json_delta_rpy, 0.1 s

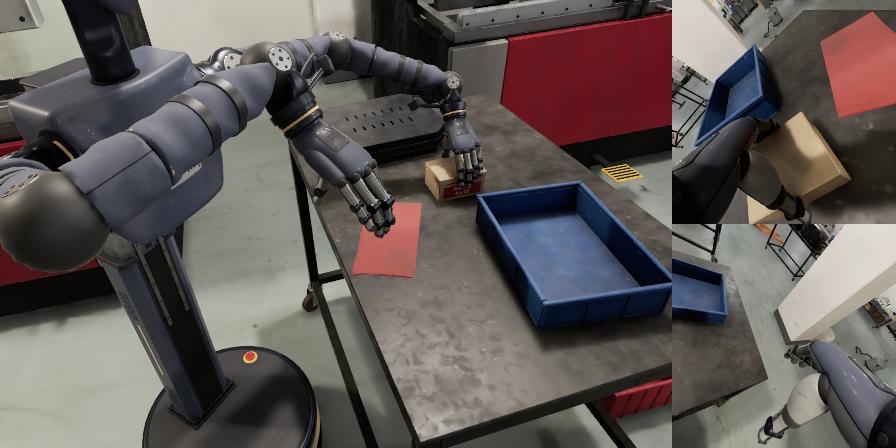R 494 16 1196, 0 0 -100, 100 0 0, 96, tips 15 -12 123, 21 106 124, 4 106 125, -13 107 122, -28 104 102. L 433 613 903, 0 0 -100, -71 70 0, 96, tips 15 16 121, 21 -107 123, 4 -101 126, -13 -102 122, -28 -106 101. Camera 810 -461 1616, -46 64 -61, 84 54 -8

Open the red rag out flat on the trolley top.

{"left": {"index": {"index_x": 0.2, "index_y": -1.8, "index_z": -1.1}, "middle": {"middle_x": 0.0, "middle_y": -1.1, "middle_z": -0.2}, "ring": {"ring_x": 0.0, "ring_y": -1.4, "ring_z": -0.1}, "little": {"little_x": 0.0, "little_y": -1.0, "little_z": -1.0}}}
